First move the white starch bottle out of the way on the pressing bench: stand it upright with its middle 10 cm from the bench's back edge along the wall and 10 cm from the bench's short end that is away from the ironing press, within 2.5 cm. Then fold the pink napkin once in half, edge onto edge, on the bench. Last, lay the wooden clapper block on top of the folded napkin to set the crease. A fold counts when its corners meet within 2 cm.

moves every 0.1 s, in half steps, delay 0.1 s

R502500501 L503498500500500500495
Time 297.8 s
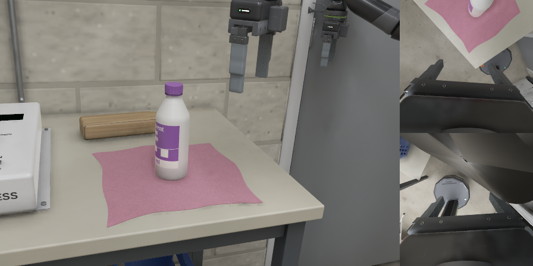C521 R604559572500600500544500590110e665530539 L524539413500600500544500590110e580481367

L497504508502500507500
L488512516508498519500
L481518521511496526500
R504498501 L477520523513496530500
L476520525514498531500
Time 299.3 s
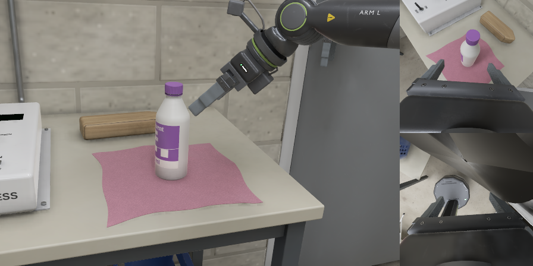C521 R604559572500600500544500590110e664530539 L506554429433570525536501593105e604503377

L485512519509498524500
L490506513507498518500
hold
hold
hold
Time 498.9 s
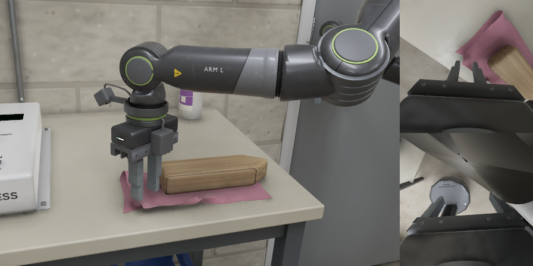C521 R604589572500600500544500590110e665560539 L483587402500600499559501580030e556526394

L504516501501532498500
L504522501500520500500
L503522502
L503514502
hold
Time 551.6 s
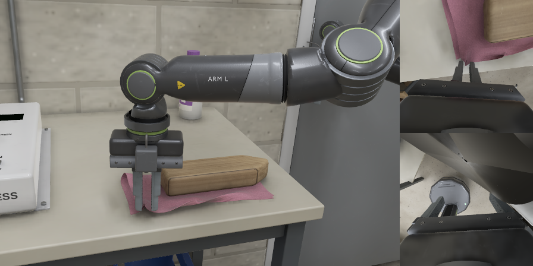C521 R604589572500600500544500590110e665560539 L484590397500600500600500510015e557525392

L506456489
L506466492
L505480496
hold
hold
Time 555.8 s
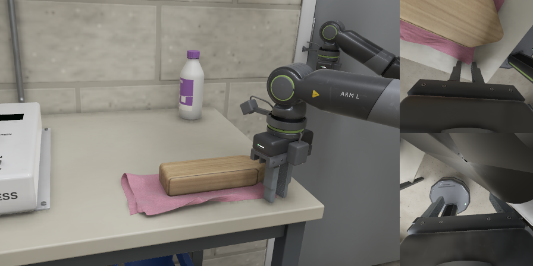C521 R604589572500600500544500590110e664560539 L542595418500600500579500561023e603533377

L506500499
L506496499
L503490500
L502484501
L500470497
L490456490500502500490
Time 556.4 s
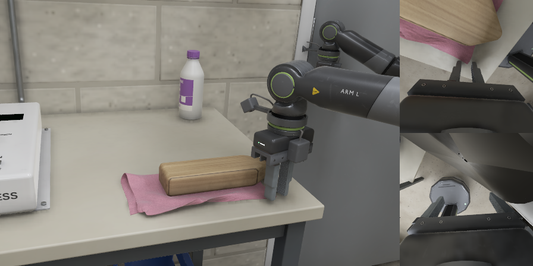C521 R604589572500600500544500590110e664560539 L542593418500600500579500561024e602532376

L461458478500510500500
L431468468500518500500
L415476463500522500500
L411482462500520500500
L408490465500516500500
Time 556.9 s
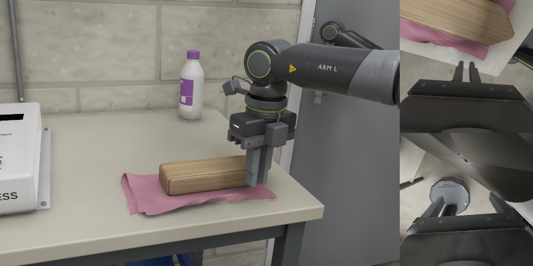C521 R604589572500600500544500590110e664560539 L528584411500600500586500551014e589522370

L409498468500512500500
L408506473
L408514475499502502500
L411520478
L422522481
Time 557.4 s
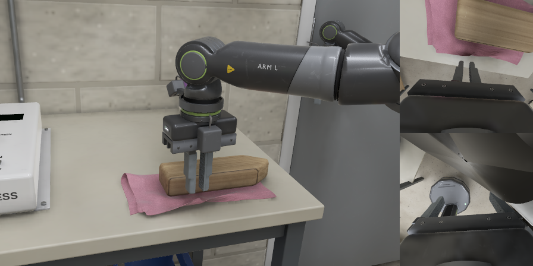C521 R604589572500600500544500590110e664560539 L502584402501600501590499543014e571523379

L450526490
L480528497
L497518498
hold
hold
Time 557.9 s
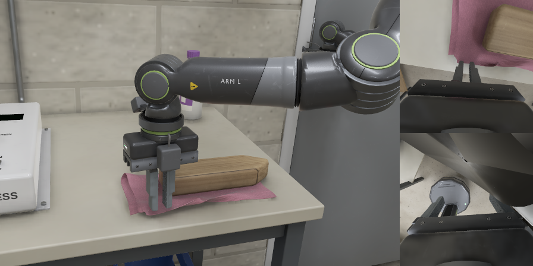C521 R604589572500600500544500590110e665560539 L490591399501600500590499543014e562526389

hold
L503506502500502500500
L503512502500504500500
L503512500
L503510500
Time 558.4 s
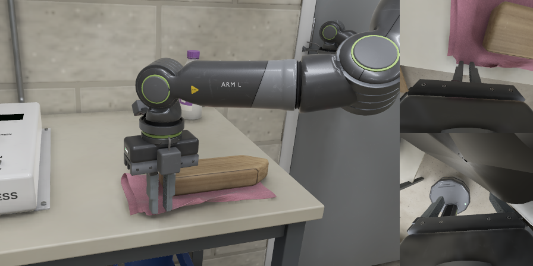C521 R604589572500600500544500590110e665560539 L490593399501600500591499542014e562527390

L502508501
L502506501
L500504500
L496504499
L493504500
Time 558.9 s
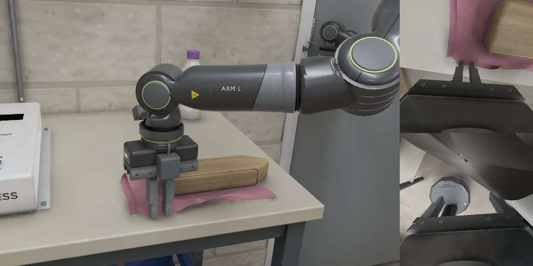C521 R604589572500600500544500590110e664560539 L490594398500600500591500542013e561528391

L491504498
L491504498
L494504498500500500500
L497504498
hold
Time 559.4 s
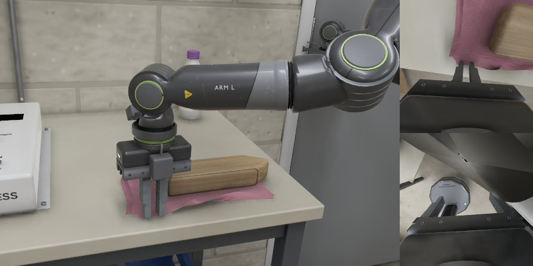C521 R604589572500600500544500590110e664560539 L487595398500600500591500541013e559527393

hold
hold
L503500500
L503496500
L503492500
L503484500
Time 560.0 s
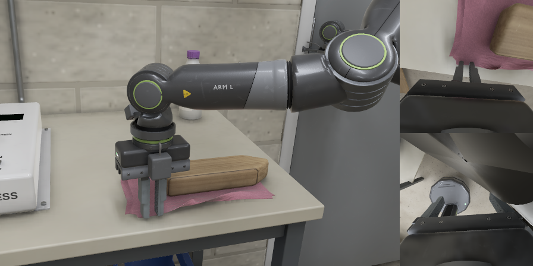C521 R604589572500600500544500590110e664560539 L486594398500600500591500541013e559527393

L502466501
L505450504500498500540
L508440509502492504540
L514442515502484507540
L518460519504474508540
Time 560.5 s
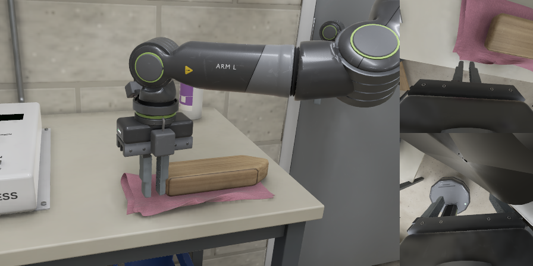C521 R604589572500600500544500590110e665560539 L487583399498600501589501546014e560524387

L522480524504468508540
L522490527506468509540
L522492527506468509540
L522494527506466509540
L522494527504466511538
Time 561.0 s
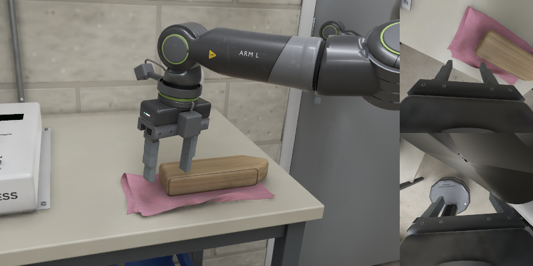C521 R604589572500600500544500590110e665560539 L492579406489599503571506570073e567522381

L523494525504466511500
L522494524506468509500
L521494526506468509500
L521494526504466511500
L522494524504466511500
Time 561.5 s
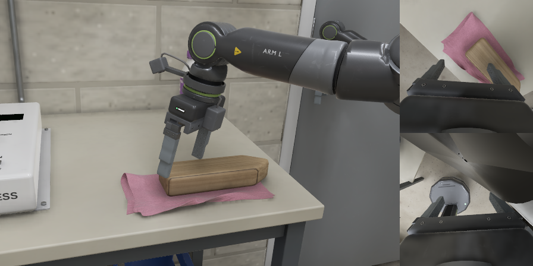C521 R604589572500600500544500590110e664560539 L498577413479598502545508589104e574523378

L523494525506468509500
L523494525506468509500
L522494524503466510500
L522494524503466510500
L523494525506466509500
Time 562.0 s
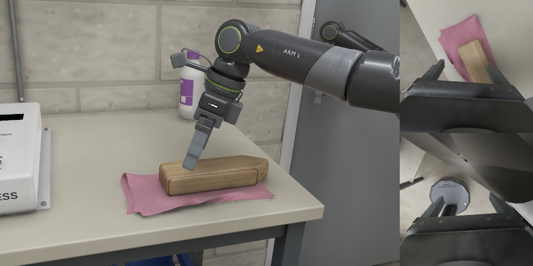C521 R604589572500600500544500590110e664560539 L503576419469595497513508599104e580528379

L523494523506468509500
L523494523504468511500
L523494525504466511500
L522494524503468510500
L519494522504472508500
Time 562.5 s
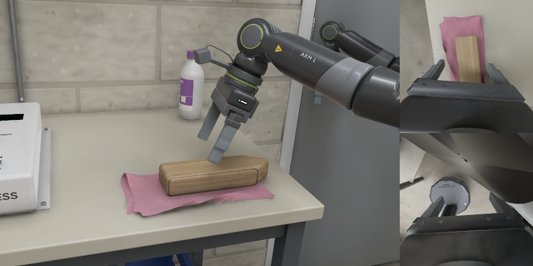C521 R604589572500600500544500590110e664560539 L509575426462592490481503598104e585537385

L517494518502476507500
L513496510502486504500
hold
hold
hold
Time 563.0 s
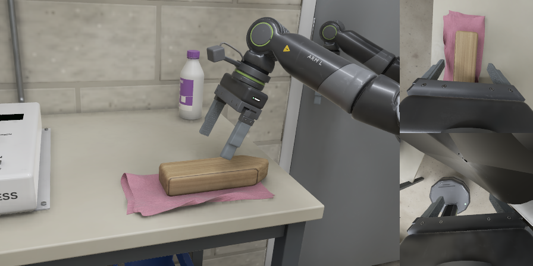C521 R604589572500600500544500590110e664560539 L512574429460591486467500594104e588543391

L502520501
L502540501
L502552501
L503554500
L503550500
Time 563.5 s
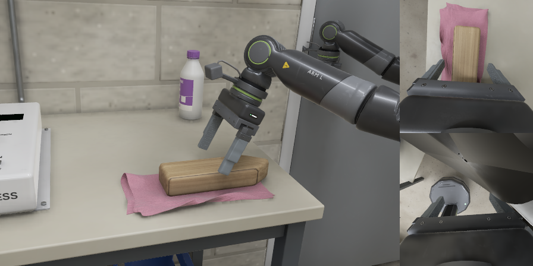C521 R604589572500600500544500590110e664560539 L511584429460591486467500594104e592546395

L503538500499500502500
L502520501
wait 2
L503498500500500500460
L503498500500500500460
L503498500500500500460
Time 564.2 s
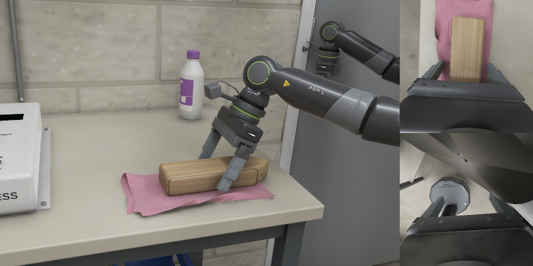C521 R604589572500600500544500590110e664560539 L511591429460591486467500594104e596549399

hold
L503498502500500500460
L503498502500500500460
L502496501500500500460
L502496501500500500490
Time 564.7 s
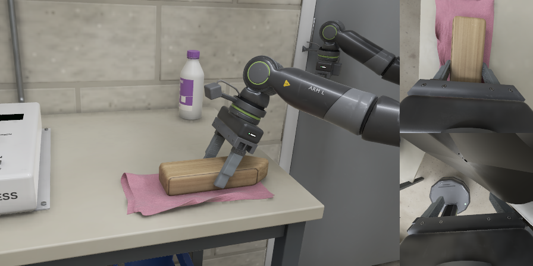C521 R604589572500600500544500590110e664560539 L512591429460591486467500594070e596549399

L502494501500500500490
L502484501500500500490
L502470501
L502460501
L503460502
